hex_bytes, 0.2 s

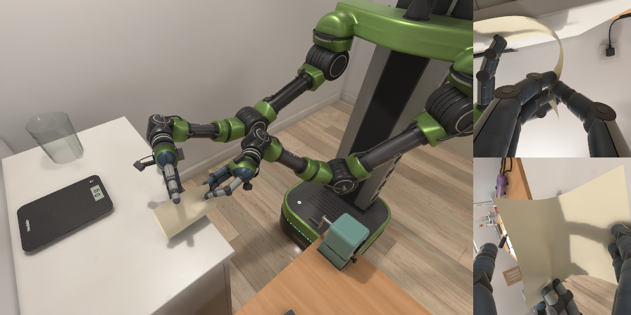R -158 512 390, 29 58 -77, -20 82 54, 126, tips 0 -75 146, 12 74 147, -12 74 147. L -76 508 409, -77 16 -61, 56 -28 -78, 0, tips 0 6 147, 12 -3 148, -12 -4 148. Camera 1366, 0 68 73, 100 1 0

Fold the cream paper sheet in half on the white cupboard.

80080080080080080000080080080080080080080080080080075A815836874A7DFFF800800800800800800800800800
